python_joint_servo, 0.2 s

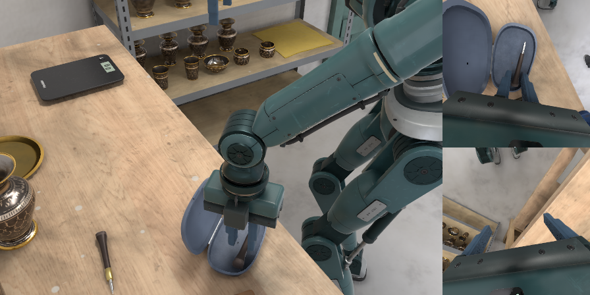R joints 97 7 -82 83 -84 100 -103, 442 35 211, 0 0 -100, 0 100 0, 110. L joints 7 116 -47 108 -72 47 -97, 271 540 39, 0 0 -100, -100 9 0, 22. Torso joints 430. Camera 183 968 594, 21 -74 -64, -97 -26 -1
right.servo_j([1.697, 0.125, -1.428, 1.453, -1.463, 1.741, -1.796])
right.gripper.move(0.110)
left.servo_j([0.120, 2.022, -0.825, 1.892, -1.255, 0.822, -1.684])
left.gripper.move(0.022)
torso.move(0.430)

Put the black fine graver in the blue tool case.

right.servo_j([1.697, 0.123, -1.429, 1.451, -1.464, 1.742, -1.796])
left.servo_j([0.134, 1.995, -0.785, 1.750, -1.179, 0.920, -1.728])
